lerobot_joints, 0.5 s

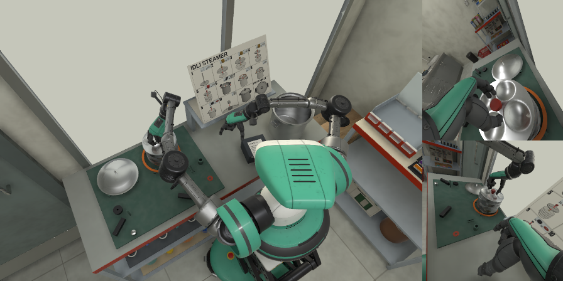R joints 102 55 -82 121 94 -60 30, 428 -38 214, -18 19 -97, 73 68 0, 60, tips 16 -4 125, 15 98 126, 6 43 74, -10 40 66, -22 39 60. L joints 111 18 -110 51 83 -113 133, 613 251 177, 0 0 -100, 31 -95 0, 46, tips 15 -16 124, 24 -77 126, 7 -77 125, -10 -41 66, -21 -40 59. Torso joints 231. Base. Camera -119 395 1252, 46 -27 -84, -51 -86 0
{"right_j1.pos": 101.8, "right_j2.pos": 54.7, "right_j3.pos": -81.6, "right_j4.pos": 120.9, "right_j5.pos": 94.1, "right_j6.pos": -59.6, "right_j7.pos": 29.8, "right_grip.pos": 63, "right_thumb_x.pos": 15.6, "right_thumb_y.pos": -4.3, "right_thumb_z.pos": 124.8, "right_index_x.pos": 14.8, "right_index_y.pos": 98.3, "right_index_z.pos": 125.6, "right_middle_x.pos": 6.2, "right_middle_y.pos": 43.5, "right_middle_z.pos": 74.0, "right_ring_x.pos": -9.7, "right_ring_y.pos": 40.2, "right_ring_z.pos": 65.8, "right_little_x.pos": -21.6, "right_little_y.pos": 39.3, "right_little_z.pos": 59.7, "left_j1.pos": 111.1, "left_j2.pos": 18.1, "left_j3.pos": -109.5, "left_j4.pos": 50.7, "left_j5.pos": 83.0, "left_j6.pos": -113.0, "left_j7.pos": 133.1, "left_grip.pos": 48, "left_thumb_x.pos": 15.1, "left_thumb_y.pos": -16.3, "left_thumb_z.pos": 124.4, "left_index_x.pos": 23.8, "left_index_y.pos": -77.2, "left_index_z.pos": 125.6, "left_middle_x.pos": 6.6, "left_middle_y.pos": -77.1, "left_middle_z.pos": 124.8, "left_ring_x.pos": -10.2, "left_ring_y.pos": -40.6, "left_ring_z.pos": 66.2, "left_little_x.pos": -21.2, "left_little_y.pos": -39.5, "left_little_z.pos": 59.1, "t1.pos": 230.9, "forward.pos": 0.0, "left.pos": 0.0, "turn_left.pos": 0.0}

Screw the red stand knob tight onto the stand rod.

{"right_j1.pos": 101.8, "right_j2.pos": 54.7, "right_j3.pos": -81.6, "right_j4.pos": 120.8, "right_j5.pos": 94.1, "right_j6.pos": -59.6, "right_j7.pos": 29.8, "right_grip.pos": 62, "right_thumb_x.pos": 15.4, "right_thumb_y.pos": -4.2, "right_thumb_z.pos": 124.8, "right_index_x.pos": 14.8, "right_index_y.pos": 98.2, "right_index_z.pos": 125.6, "right_middle_x.pos": 6.2, "right_middle_y.pos": 43.5, "right_middle_z.pos": 74.1, "right_ring_x.pos": -9.7, "right_ring_y.pos": 40.2, "right_ring_z.pos": 65.9, "right_little_x.pos": -21.5, "right_little_y.pos": 39.4, "right_little_z.pos": 59.8, "left_j1.pos": 111.7, "left_j2.pos": 19.8, "left_j3.pos": -109.7, "left_j4.pos": 54.4, "left_j5.pos": 81.4, "left_j6.pos": -111.0, "left_j7.pos": 129.5, "left_grip.pos": 10, "left_thumb_x.pos": 15.2, "left_thumb_y.pos": -31.8, "left_thumb_z.pos": 123.6, "left_index_x.pos": 22.9, "left_index_y.pos": -62.2, "left_index_z.pos": 124.7, "left_middle_x.pos": 6.6, "left_middle_y.pos": -63.6, "left_middle_z.pos": 124.9, "left_ring_x.pos": -10.3, "left_ring_y.pos": -40.8, "left_ring_z.pos": 65.8, "left_little_x.pos": -21.0, "left_little_y.pos": -39.8, "left_little_z.pos": 58.6, "t1.pos": 230.9, "forward.pos": 0.0, "left.pos": -0.1, "turn_left.pos": 0.0}
